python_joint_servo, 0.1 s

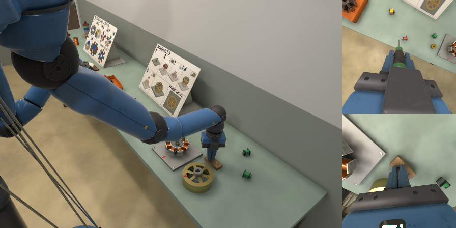R joints 9 33 47 0 -80 128, 605 -303 38, 0 -1 -100, 68 -74 0, 8. L joints 6 -10 136 3 -95 -5, 448 242 242, 53 0 -85, 0 -100 0, 30. Torso joints 795. Base. Camera -109 -683 836, 62 53 -59, 65 -76 1
right.servo_j([0.162, 0.570, 0.824, -0.006, -1.398, 2.236])
right.gripper.move(0.008)
left.servo_j([0.105, -0.173, 2.374, 0.057, -1.651, -0.084])
left.gripper.move(0.030)
torso.move(0.795)
base.move(0.000, 0.000, 0.000)

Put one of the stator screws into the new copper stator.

right.servo_j([0.162, 0.559, 0.867, -0.006, -1.428, 2.236])
right.gripper.move(0.006)
left.servo_j([0.105, -0.174, 2.376, 0.057, -1.651, -0.084])
left.gripper.move(0.000)
